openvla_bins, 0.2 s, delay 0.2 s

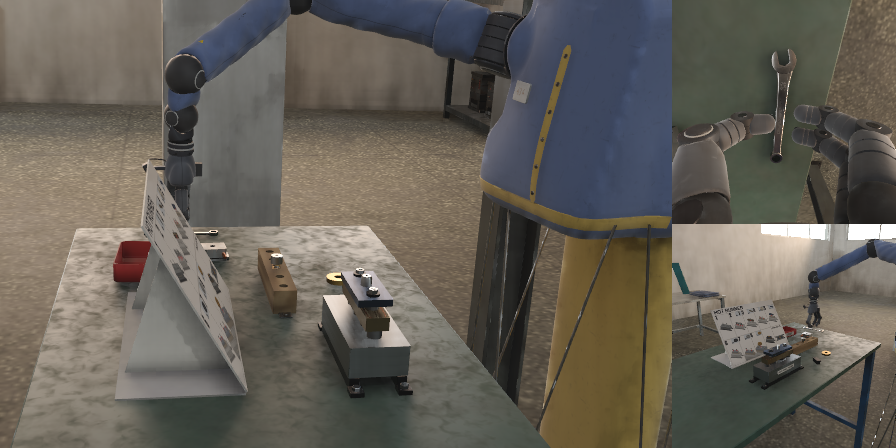R -370 1 1947, -8 93 35, -24 -36 90, 21, tips 0 -22 159, 15 21 160, -15 21 160. Base. Camera 604, 5 -96 -29

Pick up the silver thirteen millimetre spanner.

130 138 129 128 131 129 34 128 128 128 128 128 128 128 128 128 128 128 128
